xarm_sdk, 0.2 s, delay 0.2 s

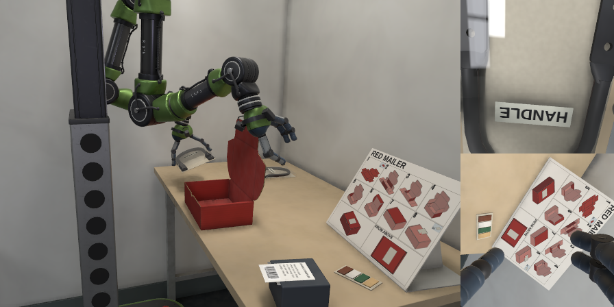R 362 -490 321, 71 0 -70, 57 58 58, 65, tips 0 -42 145, 12 40 147, -12 41 147. L 293 210 133, 33 -9 -94, -94 3 -33, 126, tips 0 83 140, 12 -85 140, -12 -86 139. Base. Camera -141 -1392 553, 35 91 -24, 94 -35 2
right.set_servo_cartesian([361.8, -490.1, 320.9, 140.3, 24.2, 116.4])
right.set_gripper_position(440)
right.move_thumb(0.0, -41.7, 145.5)
right.move_index(11.5, 40.5, 146.5)
right.move_middle(-11.5, 41.0, 146.7)
left.set_servo_cartesian([293.2, 210.0, 132.9, -160.5, -4.4, -93.3])
left.set_gripper_position(850)
left.move_thumb(0.0, 82.5, 140.3)
left.move_index(11.5, -85.2, 139.5)
left.move_middle(-11.5, -85.7, 139.2)
base.move(0.0, 0.0, 0.0)

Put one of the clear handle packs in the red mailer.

right.set_servo_cartesian([362.1, -490.0, 320.9, 140.3, 24.2, 116.5])
right.set_gripper_position(443)
right.move_thumb(0.0, -41.2, 145.5)
right.move_index(11.5, 40.3, 146.6)
right.move_middle(-11.5, 41.1, 146.6)
left.set_servo_cartesian([290.0, 124.4, 135.1, -159.7, -4.9, -93.8])
left.move_thumb(0.0, 47.3, 149.7)
left.move_index(11.5, -56.1, 149.2)
left.move_middle(-11.5, -56.2, 149.0)
base.move(0.1, 0.0, 0.0)
